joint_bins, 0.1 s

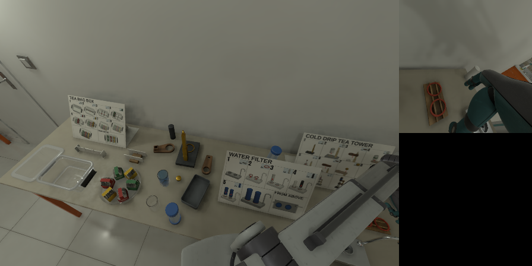R joints 64 85 166 -37 -88 96, 237 -635 178, 0 0 -100, -92 -39 0, 85, tips 15 -2 122, 24 97 121, 6 98 122, -8 31 78, -18 32 70. Torso joints 715. Base. Head -2 48. Camera 32 166 914, 67 -2 -74, -4 -100 0

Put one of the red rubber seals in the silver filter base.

128 125 136 129 122 141 232 128 128 128 128 128 128 128 128 128 128 128 128 128 128 128 128 128 128 128 128 128
